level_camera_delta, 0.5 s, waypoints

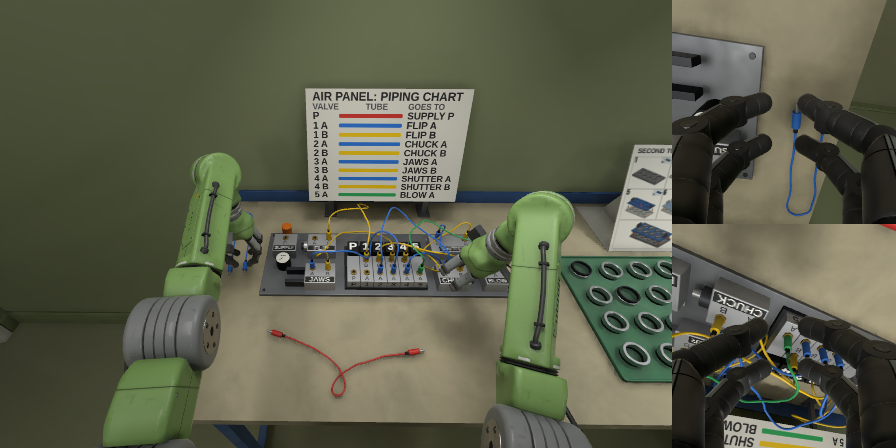R 266 581 414, -15 95 29, -88 1 -47, 21, tips 18 -19 146, 18 18 146, -18 19 146, -18 -18 146. L -229 636 505, 0 100 0, -99 0 -11, 18, tips 18 17 146, 18 -17 147, -18 -17 146, -18 17 146. Base. Head 0 46. Camera 743, 0 72 70, 100 0 0

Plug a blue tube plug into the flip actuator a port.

R491503484498496500500t500500500i500499500m500500500r500500500 L478571531494500499501t500500500i500500500m500500500r500500500 B500500500
